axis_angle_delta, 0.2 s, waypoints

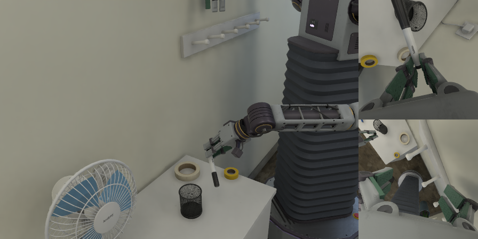R 570 -12 645, 0 0 -100, 0 -100 0, 112. L 677 369 224, 56 -46 -69, 83 33 45, 16. Camera 859 1197 779, -8 -89 -45, -99 12 -7

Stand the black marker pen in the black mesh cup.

right position: 0.0 0.0 0.0; rotation: 0.55 -0.84 -0.01 0.1
left position: 1.4 0.5 1.0; rotation: -0.56 -0.21 0.80 9.3; gripper: 0.0
